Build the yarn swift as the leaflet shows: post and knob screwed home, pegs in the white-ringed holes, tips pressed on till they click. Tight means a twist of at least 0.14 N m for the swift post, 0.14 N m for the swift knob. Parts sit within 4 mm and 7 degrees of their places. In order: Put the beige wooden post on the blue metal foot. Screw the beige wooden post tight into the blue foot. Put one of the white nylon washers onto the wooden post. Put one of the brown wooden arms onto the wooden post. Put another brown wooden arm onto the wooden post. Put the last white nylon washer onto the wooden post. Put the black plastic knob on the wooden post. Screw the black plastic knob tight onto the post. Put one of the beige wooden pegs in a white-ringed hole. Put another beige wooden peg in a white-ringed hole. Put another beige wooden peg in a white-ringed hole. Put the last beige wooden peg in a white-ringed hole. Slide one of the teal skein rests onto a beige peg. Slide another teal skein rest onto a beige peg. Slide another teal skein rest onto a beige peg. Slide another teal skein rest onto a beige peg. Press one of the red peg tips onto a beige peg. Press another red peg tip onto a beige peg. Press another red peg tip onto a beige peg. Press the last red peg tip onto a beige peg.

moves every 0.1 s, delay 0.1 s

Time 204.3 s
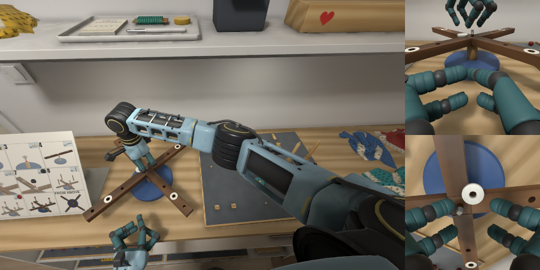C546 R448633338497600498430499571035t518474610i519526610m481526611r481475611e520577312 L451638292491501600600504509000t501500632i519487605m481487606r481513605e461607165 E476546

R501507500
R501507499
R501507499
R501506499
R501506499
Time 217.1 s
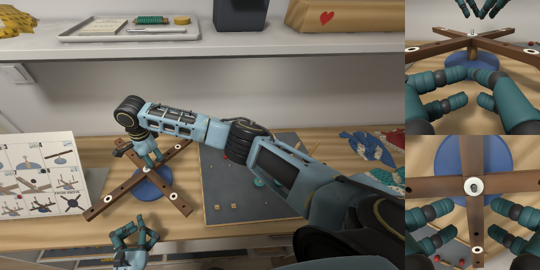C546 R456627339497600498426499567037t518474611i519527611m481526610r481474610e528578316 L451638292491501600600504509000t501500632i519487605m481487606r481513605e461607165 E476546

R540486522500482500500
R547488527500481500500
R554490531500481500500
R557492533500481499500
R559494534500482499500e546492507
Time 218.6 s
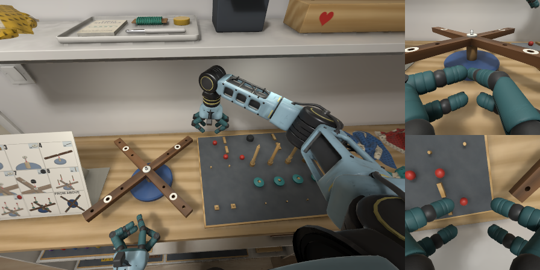C546 R508618374499600496400499508037t518474611i519527611m481526610r481474610e567569323 L450635295492501600600504508000t501500632i519487605m481487606r481513605e458604168 E476546

R547506526501486500500
R547507524501485500500
R547507523501485499500
R547508521501485499500
R546508519501486499500
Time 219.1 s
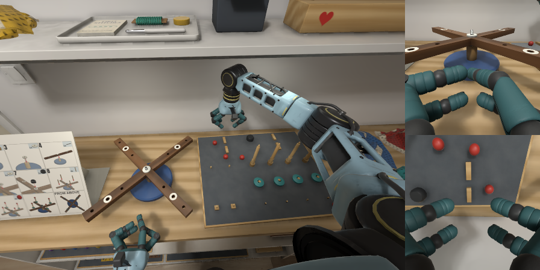C546 R527621385499600496401499486037t518474611i519527611m481526610r481474610e574568321 L450635295492501600600504508000t501500632i519487605m481487606r481513605e458604168 E476546

R546509517500486500500
R546512515500487500500e511496497
R546517513500487499500
R545521512501488499500
R542523510501489499500
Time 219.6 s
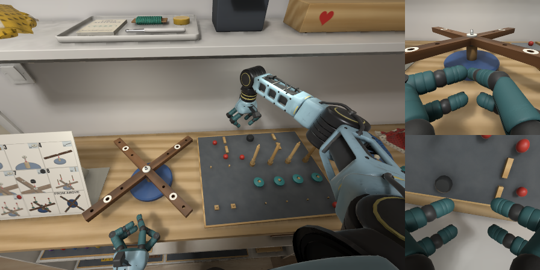C546 R545630389500600496406499467037t518474611i519527611m481526610r481474610e579571318 L451638292491501600600504509000t501500632i519487605m481487606r481513605e461607165 E476546

R538523508501490500500
R529519505501492500500
R520514503
R511508501
hold
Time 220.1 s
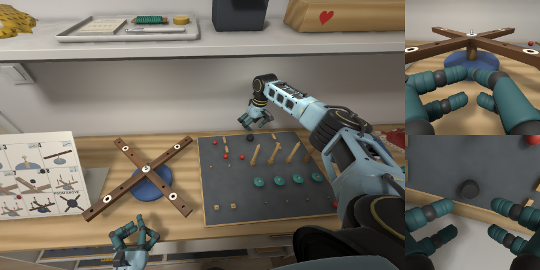C546 R557637392500600496410499457037t518474611i519527611m481526610r481474610e581572317 L451638292491501600600504509000t501500632i519487605m481487606r481513605e460607165 E476546

hold
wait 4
R499498498
R498498498
R498498498500499500500
hold
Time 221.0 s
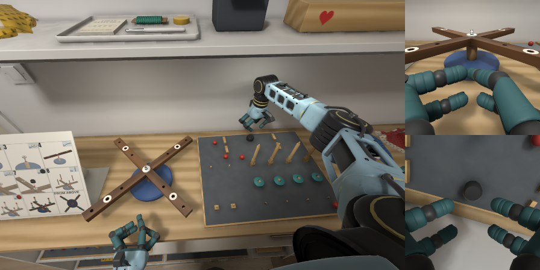C546 R558638392501600497410499457037t518474611i519527611m481526610r481474610e581572317 L451638292491501600600504509000t501500632i519487605m481487606r481513605e460607165 E476546

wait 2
Rm500501501r500499501
Rt500495507i500505506m500505507r500495507
Rt500483516i500517516m500518517r500482517
Rt500470519i500531519m500531519r500469519
Rt500467513i500530515m500531515r500469515
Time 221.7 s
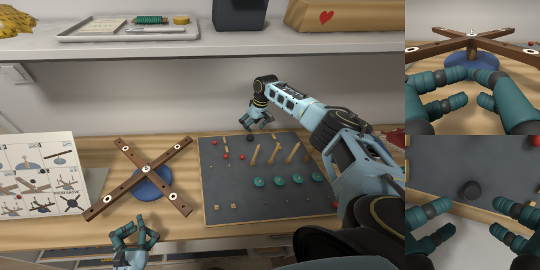C546 R557638392501600496410499456048t519468618i519532617m481531617r481469617e581572317 L451638292491501600600504509000t501500632i519487605m481487606r481513605e460607165 E476546

Ri500525506m500525506r500475506
Rt500489500
Rt500497500
Rt500499500
R500499499t500505500i500493500m500494500r500506500
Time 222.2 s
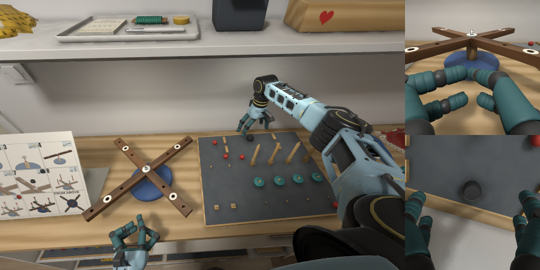C546 R557638392501600496410499456112t518434631i519566631m481566631r481434631e581572317 L451638292491501600600504509000t501500632i519487605m481487606r481513605e460607165 E476546

R500500499500499500500t500513500i500487500m500488500r500512500
R500502499500498500500i500487500m500488500r500512500
R500506498500495500500t500512500i500488500m500489500r500511500
R501510498500491499500t500512500i500488500m500489500r500511500
R501514498501488499500t500512500i500488500m500489500r500511500
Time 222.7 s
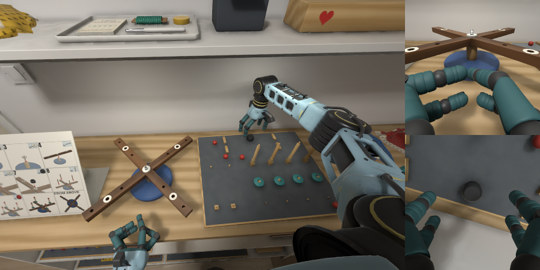C546 R557639392501600496412499453086t518449631i519551631m481552631r481448631e580573317 L451638292491501600600504509000t501500632i519487605m481487606r481513605e460607165 E476546

R501516498501486499500t500512500i500488500m500489500r500511500
R501517498501486500500t500512500i500488500m500489500r500511500
R500518498500487500500t500512500i500488500m500489500r500511500
R500518498500491500500t500512500i500488500m500488500r500511500
R500518498t500510500i500488500m500488500r500512500
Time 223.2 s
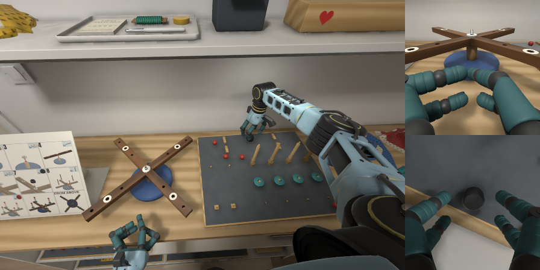C546 R558646391502600497421499438050t519468631i519534631m481537631r481463631e579575316 L451638292491501600600504509000t501500632i519487605m481487606r481513605e460607165 E476546

R500517499t500505500i500495500m500488500r500512500
R500515499t500504500i500495500m500495500r500506500
R499512499t500501500i500499500
R499508498t500505499i500493499m500495499r500505499
Rt500501500i500499500m500498500r500502500
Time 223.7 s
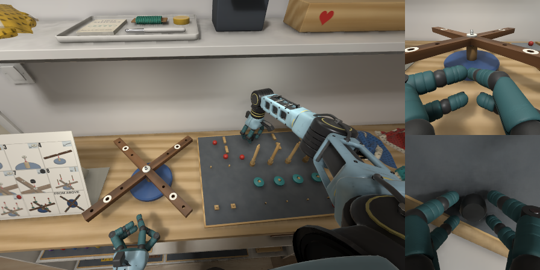C546 R558652391502600497423499436034t519476631i519526631m481526631r481474632e577577317 L451638292491501600600504509000t501500632i519487605m481487606r481513605e460607165 E476546

R500501499i500498500m500498500r500502500
hold
Rt500499500
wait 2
Rt500505500i500495500m500494500r500506500
hold
Rt500505500i500495500r500506500
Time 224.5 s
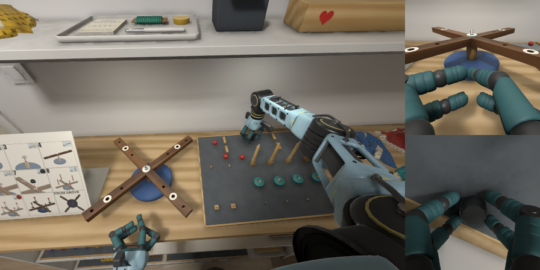C546 R558653391502600497423500436030t519477631i519523631m481524631r481476631e576578317 L451638292491501600600504509000t501500632i519487605m481487606r481513605e460607165 E476546

Rt500505500i500495500m500494500r500506500
Rt500505500i500495500m500494500r500506500
Rt500505500i500495500m500494500r500506500
Rt500501499i500497499m500497499r500504499
Rt500505498i500491497m500491496r500509496
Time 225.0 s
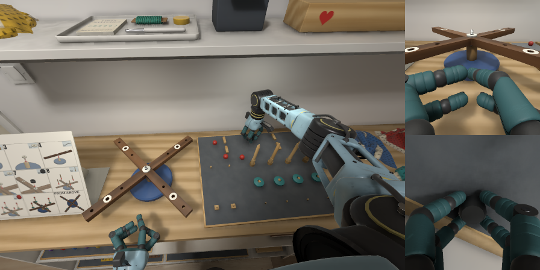C546 R558653391502600497423500436016t519485632i519517632m481516632r481484632e576578317 L451638292491501600600504509000t501500632i519487605m481487606r481513605e460607165 E476546

Rt500509496i500485494m500485493r500515493
Rt500510496i500484493m500483492r500517492
Rm500486494
hold
hold
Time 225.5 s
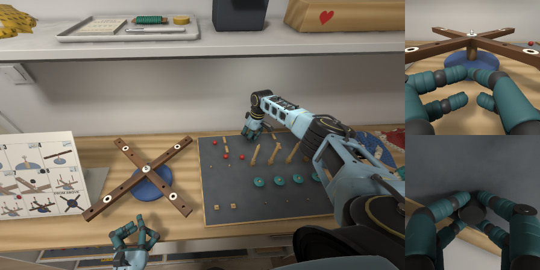C546 R558653391502600497423500436008t519490629i519514630m481510629r481487631e576578317 L451638292491501600600504509000t501500632i519487605m481487606r481513605e460607165 E476546

R500494499
R500488499
R499478499
R499470498500499500500
R496466497500494500500
R492466496500489500500
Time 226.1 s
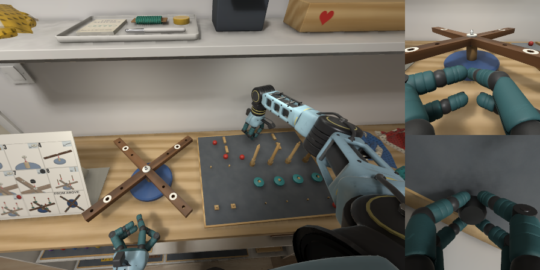C546 R557648391502600497423500436008t519490629i519514630m481509629r481487631e578576316 L451638292491501600600504509000t501500632i519487605m481487606r481513605e460607165 E476546

R485468495500484500500
R477471493500482500500
R469474492500481500500e498490503
R462476490500480500500
R456478488499480500500
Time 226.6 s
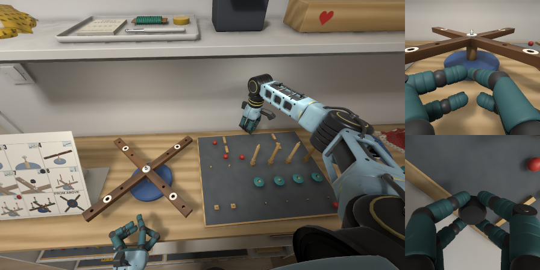C546 R551637389503600498436500423007t519490629i519514630m481509629r481487631e581572316 L451638292491501600600504509000t501500632i519487605m481487606r481513605e460607165 E476546

R452481487499480500500
R449482486499480500500
R448485485500480500500
R449487484500480501500
R451488484500480501500
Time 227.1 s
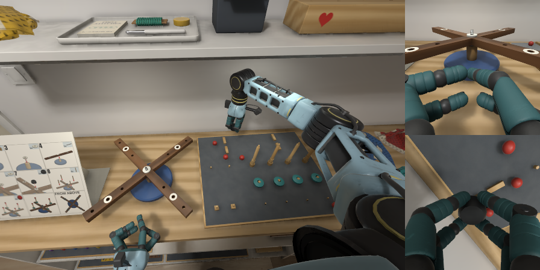C546 R531626385504600498461500408007t519490629i519514630m481509629r481487631e576568321 L450636295492501600600504508000t501500632i519487605m481487606r481513605e458604168 E476546

R454490483500480501500
R455491482500480500500
R456492482500481500500
R456492481500480500500e480497506
R455493479500480500500
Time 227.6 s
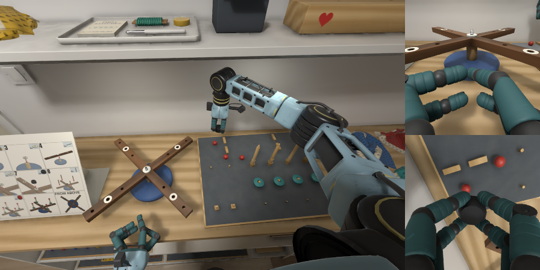C546 R513623379503600499486500401007t519490629i519514630m481509629r481487631e569568323 L450636295492501600600504508000t501500632i519487605m481487606r481513605e459604168 E476546

R455493477500480500500
R454494476500480500500
R454494475500481500500
R454495474500480501500
R454495473500480501500
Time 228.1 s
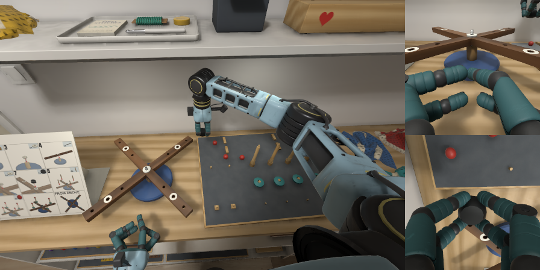C546 R496620370504600500513500401007t519490629i519514630m481509629r481487631e561567325 L450635295492501600600504508000t501500632i519487605m481487606r481513605e459604168 E476546

R454495472500480500500
R454495471500480500500
R455495471500481500500
R455496470500481500500
R456496470500481501500
